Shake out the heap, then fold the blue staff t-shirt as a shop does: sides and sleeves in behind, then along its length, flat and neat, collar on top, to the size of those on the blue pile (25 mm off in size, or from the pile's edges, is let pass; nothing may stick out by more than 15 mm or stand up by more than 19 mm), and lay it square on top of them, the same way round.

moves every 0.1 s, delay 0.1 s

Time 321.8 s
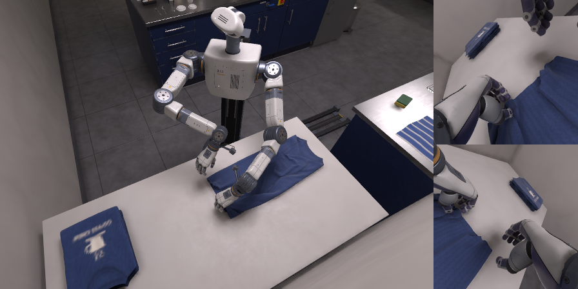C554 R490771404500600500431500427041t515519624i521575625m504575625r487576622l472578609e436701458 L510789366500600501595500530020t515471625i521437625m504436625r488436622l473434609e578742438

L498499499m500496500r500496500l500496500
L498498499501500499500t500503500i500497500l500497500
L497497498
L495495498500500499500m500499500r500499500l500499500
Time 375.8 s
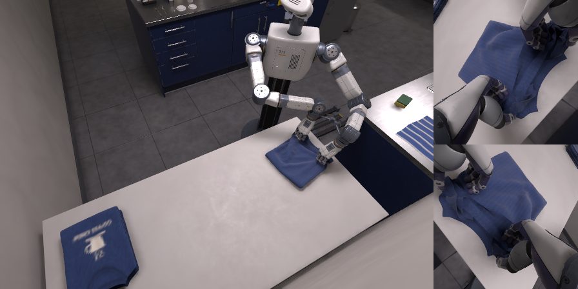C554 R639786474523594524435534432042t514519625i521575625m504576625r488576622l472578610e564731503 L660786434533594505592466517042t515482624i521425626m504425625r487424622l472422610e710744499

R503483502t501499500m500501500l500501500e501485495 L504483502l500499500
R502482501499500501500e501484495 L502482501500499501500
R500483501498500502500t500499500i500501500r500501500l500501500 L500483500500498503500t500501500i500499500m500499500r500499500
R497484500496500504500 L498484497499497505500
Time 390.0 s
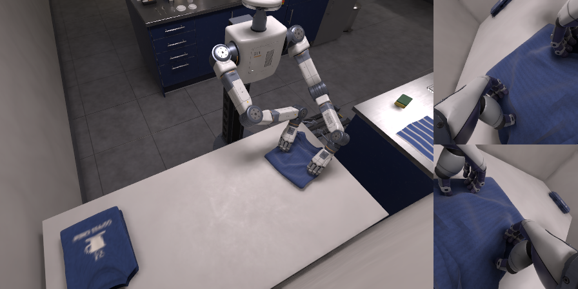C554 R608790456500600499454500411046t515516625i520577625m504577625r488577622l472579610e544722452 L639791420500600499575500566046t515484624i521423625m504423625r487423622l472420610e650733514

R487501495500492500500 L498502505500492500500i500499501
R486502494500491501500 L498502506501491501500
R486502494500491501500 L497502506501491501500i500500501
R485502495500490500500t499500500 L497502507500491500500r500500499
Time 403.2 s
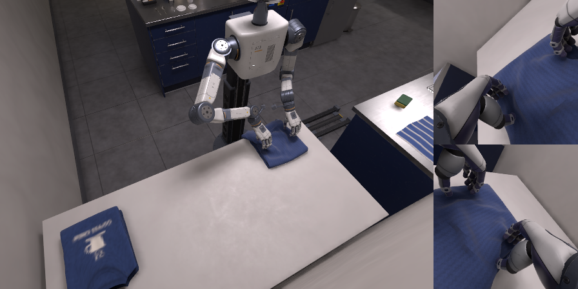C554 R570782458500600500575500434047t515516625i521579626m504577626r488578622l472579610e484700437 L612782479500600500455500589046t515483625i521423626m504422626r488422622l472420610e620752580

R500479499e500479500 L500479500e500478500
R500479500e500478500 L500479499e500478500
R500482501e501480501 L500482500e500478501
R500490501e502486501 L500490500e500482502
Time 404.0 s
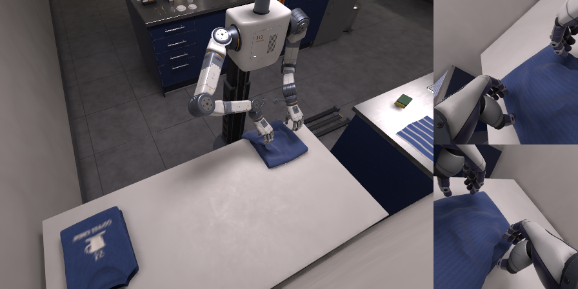C554 R570770458500600500575500434046t515516625i521577626m504577626r488578622l472579610e484687437 L612771479500600500455500589046t515484625i521423626m504422626r488422622l472420610e620738580

hold
R496499503498500498500 L499499505498501500500
R491498507497500496500t500499500i500501500m500501500r500501500l500501500 L499498509496503499500t500501500i500499500l500499500
R487498510495500495500 L498498514494504498500
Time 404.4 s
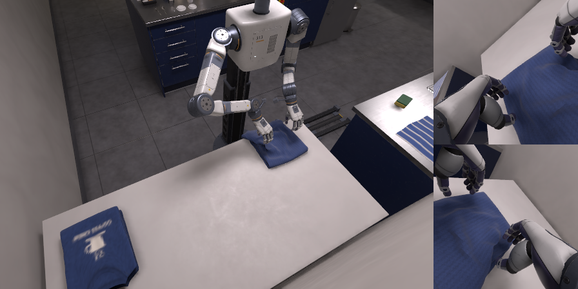C554 R569770458502600498575498434046t515516625i521577626m504577626r488578622l472579610e484687437 L611770480500600498456502590046t515484625i521423626m504422626r488422622l472420610e620738581

R486498512494500494500r500501500l500501500 L497497516492505497500m500499500r500499500
R485499513494499493500t500499500r500501500 L496498518491506497500
R484499514494499493500i500501500m500501500r500501500l500502500 L496498519491506497500t500501500i500499500r500499500l500499500
R483500515493499492500t500499500r500501500e480509515 L495499520491507497500m500499500r500499500
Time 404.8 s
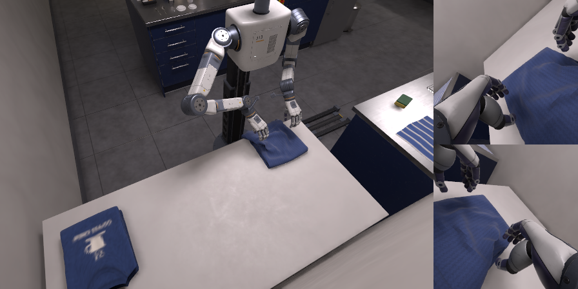C554 R564769462509599492575488435048t515516625i521578626m504578626r488579622l472580610e476691441 L611769485504599489462512592048t515484625i521422626m504422626r487421622l472419610e623734592

R483500517492500491500t500498500i500502500m500502500r500502500e481510515 L495499522490507497500t500502500i500498500m500499500r500498500l500498500
R483500518492500491500e482511516 L495500523489507497500r500499500
R483500520492500491500l501501500 L494500524489507496500m500498500r500499500
R484501521492500491500e481514522 L493500524489507496500r500499500
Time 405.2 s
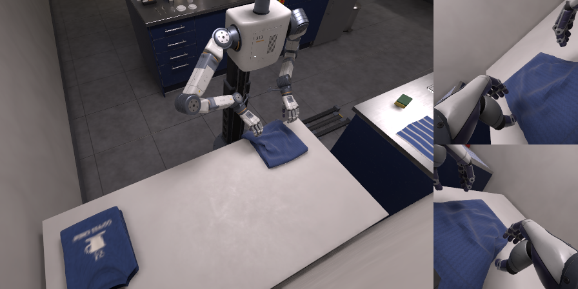C554 R557769469523595480572470438051t515514625i521580626m504580626r488581622l472582610e468695448 L608769494507596473473528592051t515486625i521420626m504421626r487420622l472417610e626726607

R485502521492500491500t500499500i500501500m500501500r500501500l500501500e481516525 L493501525488507497500t500501500i500499500l500499500
R485504521491499491500 L493502525487505498500r500499500
R486505521491499491500t500498500i500501500r500501500l500501500 L492503525487504498500t500502500i500499500m500499500r500499500l500499500e455474535
R489504518493500492500i500501500r500501500 L493503521488503498500r500499500e448477527
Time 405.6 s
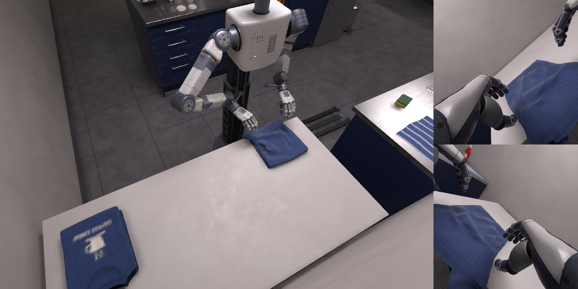C554 R551769477534589470568454443053t515513625i521581626m504581626r488581622l472583610e460701456 L605769503508589456482545588053t515487625i521419626m504419626r487419622l472416610e620716621

R492504514495500493500e494511515 L494507518492503498500t500501500e459483517
R493505512496500495500e492510516 L495509516495502499500e488489509
R492506513495500495500i500501500m500501500r500501500e494510516 L494508515494502499500i500499500r500499500l500499500e527493504
R491507516494500494500 L493506518490503499500e554495498
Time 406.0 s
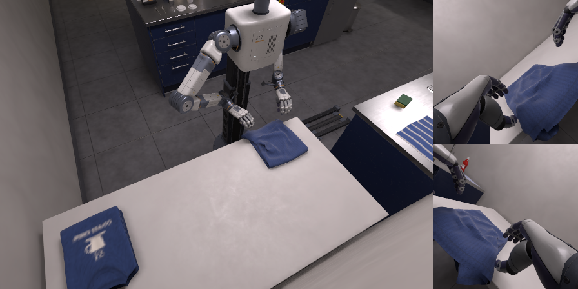C554 R548770482542584464564445446055t515512625i521581626m504581626r488582622l473584610e458705463 L603771509508585447486553583055t515488625i521419626m504418626r487418622l472416610e606708629

R491508518494500493500m500501500l500501500 L493507520489504499500t500501500m500499500r500499500
R491508518494500493500 L494508520489503499500
R491508515495500493500t500499500i500501500m500501500 L493507518491503499500i500499500r500499500
R492507513495500494500 L493506516492503499500
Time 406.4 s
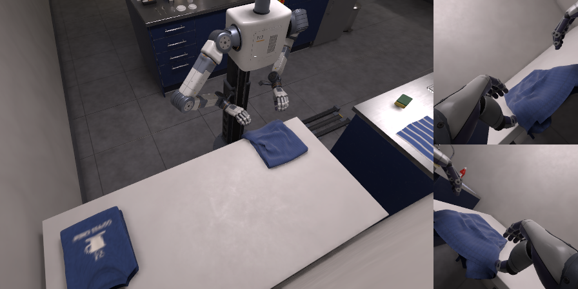C554 R544773488549576458558435451056t515512625i521582626m504582626r488583622l473585610e458710468 L600773517507576436490565576056t515489625i521418626m504418626r487417622l472415610e625707628

R494505509 L495505512494502499500
R498503505498500498500
hold
R500500500500500500500
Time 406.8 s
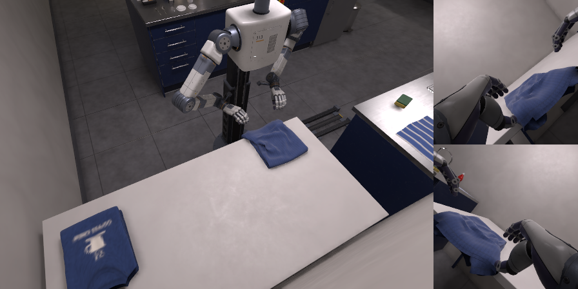C554 R542775492554570454554429455057t515511625i521583626m504583626r488583622l473585610e459714472 L598775521507570429493571570056t515489625i521417626m504418626r487417622l472415610e630708626

hold
R499501499t500497500i500503500m500503500r500503500l500503500 L500501500t500503500i500497500m500497500r500497500l500497500
R498507498 L501507500
R497513497499500499500t500495500i500504500m500505500r500505500l500504499 L503513500499500500500t500505500i500495500m500495500r500496500l501496499
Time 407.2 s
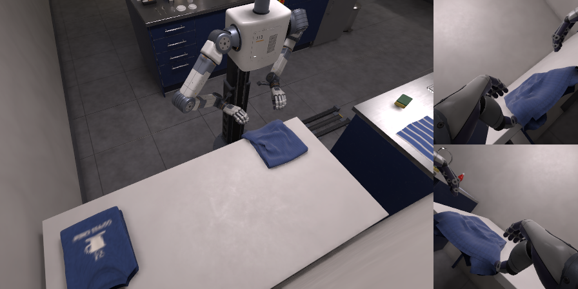C554 R542775492554571454554429454060t515509625i521585626m504584626r488584622l472588610e459714472 L598775521507570429493571570060t515490625i521416626m504416626r487415622l472413610e630708626

R496516496i500503500 L504516500r500497500
R496516496499500499500t501495500i500505500m500505500r500505500l500504499 L504515499498500500500t500505500i500495500m500495500r500495500l500496499
R497515496 L503514499
R497514497499500499500t500495500i500505500m500504500r500505500l500505498e507506500 L503514499499500500500t500505500i500496500m500495500r500495500l500496499
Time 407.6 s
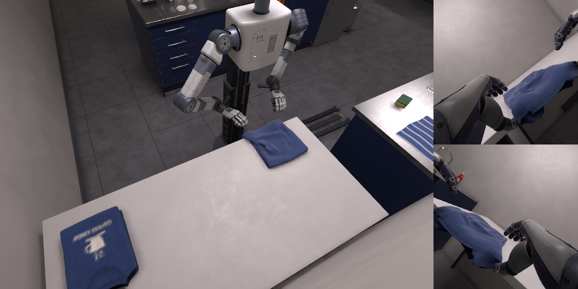C554 R541782490555569453553428455070t515504625i521590626m504590626r487590622l473591609e460715473 L599781521507569428493572569070t515495625i521410626m504411626r487410622l472408608e631711623

R497513497499500499500 L503514499499500500500
R498513496499500499500t500495500i500504500m500505500r500505500l500504498 L502513499t500505500i500495500m500495500r500496500l500496498e495508495
R499511496 L502511498499500500500r500497500
R499510497499500499500t500495500i500505500m500505500r500505500l500504498 L501510498499500500500t500505500i500495500m500495500r500495500l499494498
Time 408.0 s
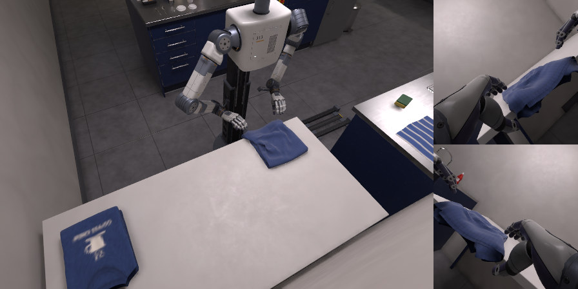C554 R540787489556568452552426456081t515499625i521595626m504595626r487595622l473596606e462718473 L600787521507568427493573568081t515501625i521405626m504405626r487405622l473406607e630714620

R499509498t500497500r500503500l500502500 L501509498498500499500
R501509498499500499500t500496500i500504500m501505500r500504500l500502499 L501509498t500505500i500496500m500496500r500495500l500494497
R501507497499501499500r500503500l500502499 L501508497499500500500
R501506497t500496499i500504499m500505499r500505500l499505498 L501507497499500500500t501504499i500496499m500495499r500496500l500497498
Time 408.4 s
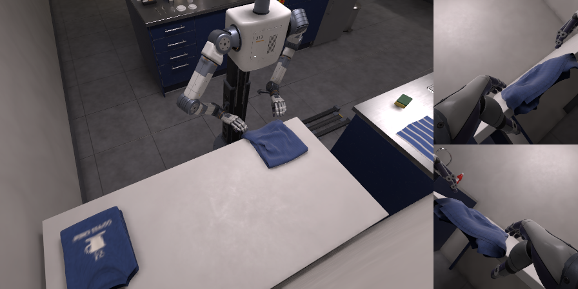C554 R540790488557566451551425457092t515493625i521600626m504600626r487600622l473597606e464720474 L601790520507566425494575566093t514507624i521399626m504400626r487399622l472400604e629717618

R501504497499500499500 L501505497498500500500
R502503497m500502500 L501504497
R503502496 L501504495t500501500l500499500
R505503494 L502504492e503505492
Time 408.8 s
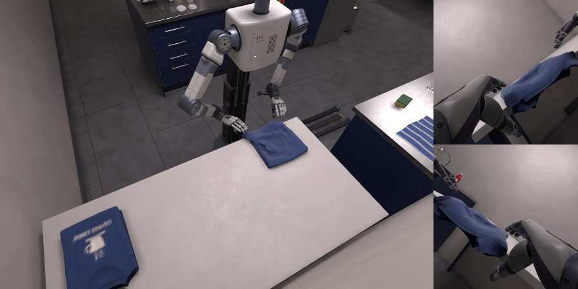C554 R540792487558565450550424458096t515490624i521604625m504604625r487604622l472603603e465721475 L601792518507565424494576564096t515510624i521396625m504396625r487396622l472398603e629719615

R508503491 L503504488e506507488
R511503489 L503504484e505508488
R512502486 L503504481
R513502485 L503504480
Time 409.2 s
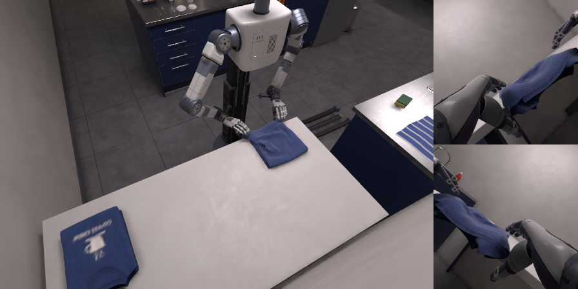C554 R544793483558565451550424458096t515490624i521604625m504604625r487604622l472603603e467721474 L602794513507565424494576564096t515510624i521396625m504396625r487396622l472397603e630721612

R513501486 L503503481
R512501488 L503502482
R509501490 L502501486
R507500492t500501501i500498501m500498500r500498500l500499501 L502500489m500501500r500502500l500502501
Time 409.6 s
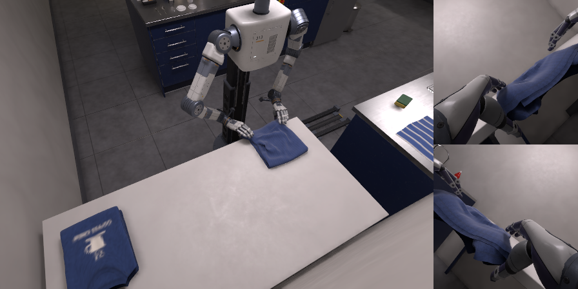C554 R549794478558565451550424458096t515490624i521604625m504604625r487604622l472603603e469721472 L604795506507565424494576565096t515510624i521396625m504396625r487396622l472397603e630725607

Lt500496502i499502501m500503501r500506500l500504502
R501498499t500503501i500497501m500497500r500497500l500498501 L500498498t500497501i500503501m500504501r500502500l500502501
R499495501t500506502i499497501m499500500r500495500l501496502 L499495500t500497501i500502501r500505500l500503502
R499492501t500504500i500498500m500497500r500497500l500498501 L499492501t500493502i500504501m500503500
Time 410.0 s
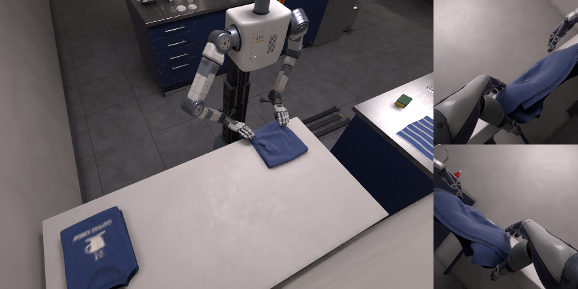C554 R550793476558565450550424458094t515492624i521601626m504601625r487601622l472600605e470721471 L604795503507565424494576565093t515507625i521398626m504399626r487400622l472400605e630726606

R499489501t500502501i500501500m500499500r500497500l500499501e498495495 L499490501t500498500i500502500r501500500l500501500
R499488501t500505501i500499500m500498500r500498500 L500489501t500498499i500500499m500503499r501500500l501500500
R499488500t500501500i500501499m500497500 L500488501m500502500l500499499
R499489500t500500499i500501499m500495500r500498500l500499501 L500488501t499498499i500496498m500503500r500502500l499500500
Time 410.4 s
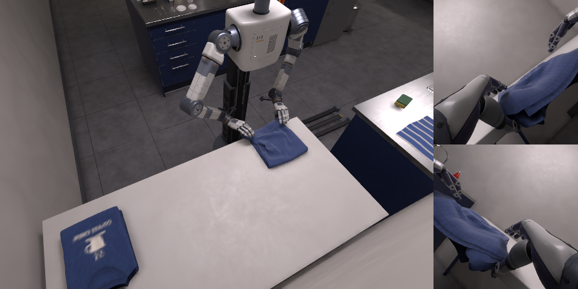C554 R550789476557565450550424458086t515497626i521597627m504600625r487597622l472597606e468719469 L604791504507565424494576565084t516503625i521405627m504403625r488402622l473404606e631724608

R499489501 L500489501l499500500
R499491501t500499499i500498498m500495500r500496500l500497501 L500490501t500498500i500497498m501500500r499502500
R500493501t500502499 L499492501t500494501i500494499m500501500r499502500l500499500
R500495500t500504500i500495498m500495500r500496500l500498501 L498494501t500495500m500505500r500504500l500502501
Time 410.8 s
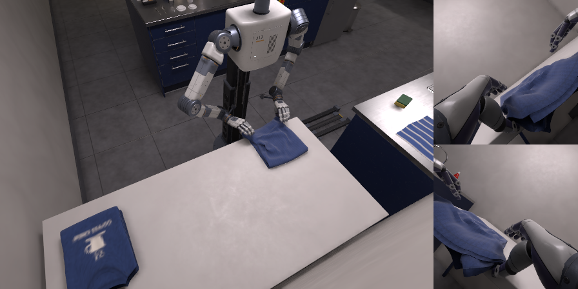C554 R549785477557565450550424458082t515497625i521593627m504594625r487594622l473593608e466717468 L604786504507565424494576565081t515501624i521405627m504404625r487405622l473406607e632722610

R500495500t500504500i500499499m500497500r500497500 L498495501i500504498r500504500
R500495500t500504500i500496500m500496500r500496500l499499500 L499495501t500497500i500509499m500505500r500504500l500504501e496498505
R501496499t500504500 L499495501i500508499m500504500r500504500l500503501e496498505
R501496499t500504500i500495500m500496500r500495500l500497501 L498495501t500495500i500496500m500502500e498498503
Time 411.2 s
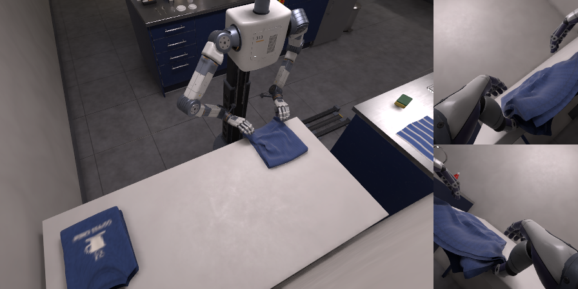C554 R550783477558565451550424458072t515502625i521589625m504589625r488590622l473590609e465716468 L603784505507565424494576565071t515496624i521409625m504410625r487409622l473409609e632721612

R502496499t500504500m500497500 L498495501t500490500i500498501m500503500r500503500l500502501
R502497499t500504500i500496500m500495500r500495500l500495500 L498496501t500496500i500504500m500505500r500505500l500505500
R502498499t500504500i500497500r500497500 L498497501t500498500i500510500m500505500
R502498499t500504500i500495500m500495500r500496500l500496500 L498497501t500498500i500509499m500505500r500505500l500504500
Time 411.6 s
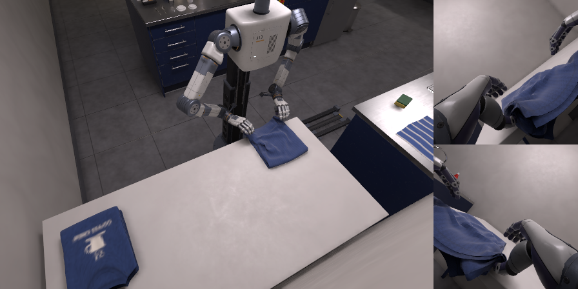C554 R550782476558565451550424458063t515507625i521584625m504584625r488584622l473585609e465715467 L602782505507565424494576565061t515489625i521411626m504415625r487414622l473414610e631720613

R502498499t500504500l500498500 L497497501t500499500i500498500m500501500l500501500
R502499498t500504500 L497497500t500493500i500499500m500502500r500503500l500502500
Rt500501500r500496500l500496500 Lt500499500i500502500m500501500r500505500l500505500
Rt500505500i500497500m500498500r500493500l500494500 Lt500495500i500507500m500502500l500504500
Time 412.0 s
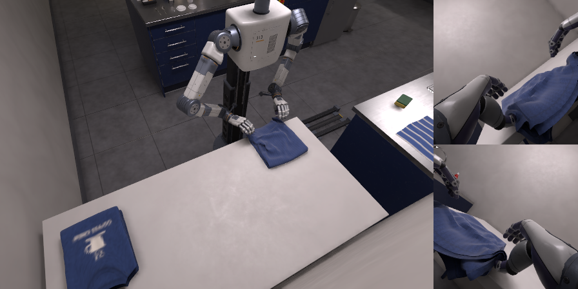C554 R551781476558565450550424458054t515511625i521580625m504580625r488581622l473582609e465715467 L601781505507565424494576565054t515485625i521414626m504418625r487419622l473417609e631719614

Rt500502500i501500500m500500499r500501500l500501500 Lt500502500i500503500r500499500l500499500
Rt500504500i500498500m500498500r500496500l500497500 Li500503500
Rt500500499i500502500m500501500r500504500l500504500 Li500501500
Rt500499500
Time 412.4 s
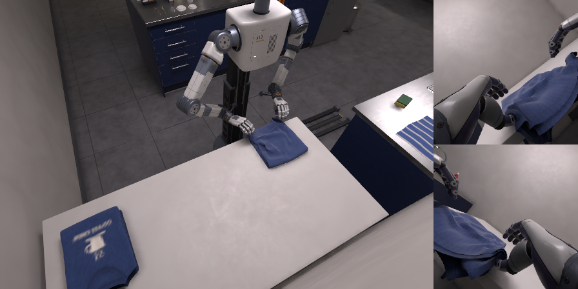C554 R551781476558565450550424458050t515514625i521579625m504579625r488577622l473579609e465715467 L601781505507565424494576565052t515486625i521419626m504420625r487419622l473418609e631719614

Rt500499500
hold
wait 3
R500501501t500502500i500499500r500494500l500494500 L507500507t500503500i500498500m500497500r500497500l500497500
Rt500507500i500497500m500498500 L514500514t500506500i500495500m500494500r500495500l500494500
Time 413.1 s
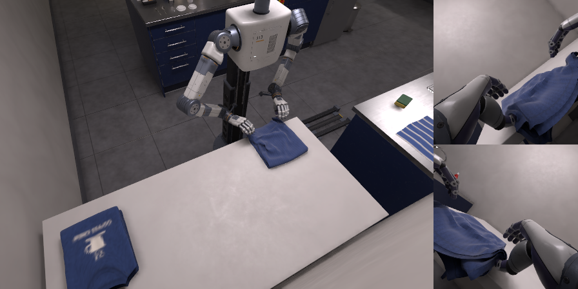C554 R551781476558565451550424458052t515513624i521580625m504580625r488581622l473583609e465715467 L601781505507565424494576565052t515486625i521419626m504420625r487419622l473417609e631719614

R499502501500500499500t500505500i500495500m500495500r500496500l500496500 L517500517499500500500m500495500
R499503501i500498500m500499500r500498500l500498500 L514501515t500505500i500495500m500496500r500496500l500497500
R499503502t500507499i500496500m500498500r500497500l500497500 L510503512t500504500i500496500m500497500r500496500
R499503501t500504500i500495500m500495500r500495500l500496500 L506504509t500506500i500495500m500495500r500494500l500496499
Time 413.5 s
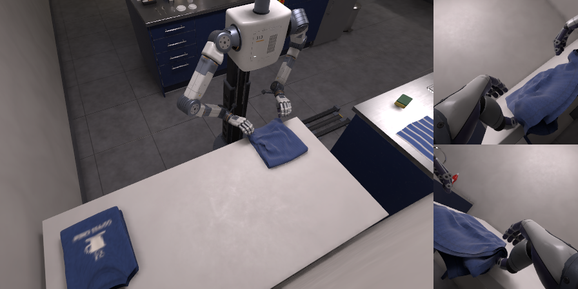C554 R551782476558565451549424458044t515518624i521577625m504577625r488575622l473577609e465716467 L607781511507564424494577564063t515492625i521414626m504414625r487414622l472411609e636716615

R499503501t500504500i500495500m500495500 L501505506t500504500
R499503501t500503500i500495500m500495500r500495500l500496500 L497507504t500505500i500495500m500494500r500495500l500495498
R499503501t500503500i500495500m500495500r500497500l500496500 L496511503m500496500
R499503501t500503500i500495500m500495500r500495500l500495500 L495514502t500505500i500495500m500495500r500495500l500494498
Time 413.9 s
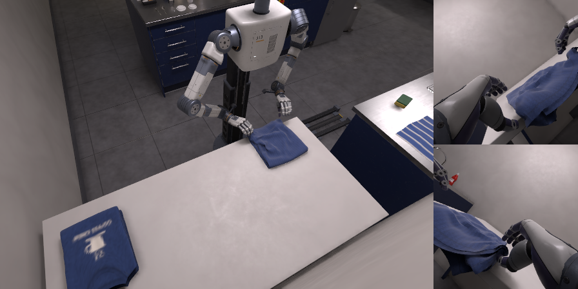C554 R550783477558565451549424458033t515523624i521571625m504572625r488570622l473573609e466716468 L608783514507564424494577564075t515498625i521409626m504408625r487407622l473408608e637715616

R499503501t500503500i500495500m500495500r500497500 L495516502
R499503502t500504500i500495500m500495500r500495500l500495500 L494516501t500505500i500495500m500495500r500495500l500495498e489509496
Rt500504500i500496500m500495500 L494516501
R500502502t500504500i500495500m500495500r500495500l500495500 L494515500t500505500i500495500m500495500r500495500l500497498
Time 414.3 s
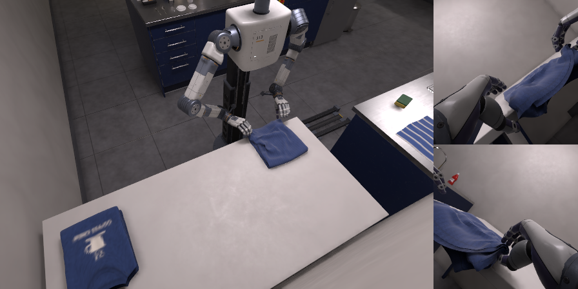C554 R550784477558565450549424458023t515527624i521564626m504566625r488565622l472567609e466717469 L606789515507564423494577564086t515504625i521402626m504403626r487402622l472402606e634719613

R499503501t500504500m500496500 L495512498
R499504501t500504500i500495500m500495500r500496500l500495500 L495509497l499497498
R499503501t500504500 L495506494
R499503501t500504500i500494500m500495500r500494500l500494500 L494504491t500501500m500499500l499496498
